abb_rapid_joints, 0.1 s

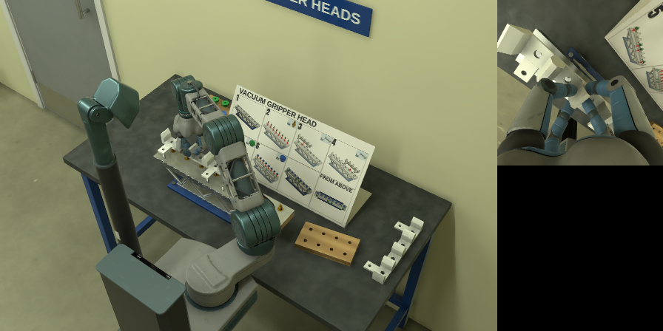R joints 15 -80 36 68 0 76 155, 422 379 178, 0 0 -100, -1 -100 0, 18, tips 0 -20 156, 26 0 156, 0 18 157, -24 0 156. Torso joints 590. Base. Camera -600 -693 1579, 54 44 -71, 61 -80 -3
MoveAbsJ [15.2,-79.8,35.7,68.1,0.2,76.4,154.8], vmax, fine, tool0;
g_MoveTo 18.5;
Set_thumb [0.0,-19.7,156.1];
Set_index [26.4,0.0,156.4];
Set_middle [0.0,17.7,156.7];
Set_ring [-23.8,0.0,156.2];
Set_torso [589.7];
Set_base [0.0,0.0,0.0];

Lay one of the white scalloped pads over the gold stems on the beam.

MoveAbsJ [15.6,-80.2,35.9,68.7,0.1,75.6,154.9], vmax, fine, tool0;
g_MoveTo 3.9;
Set_thumb [0.0,-2.7,147.1];
Set_index [-3.7,0.0,140.0];
Set_middle [0.0,-11.8,136.7];
Set_ring [5.0,0.0,138.9];
Set_base [0.1,0.0,0.0];
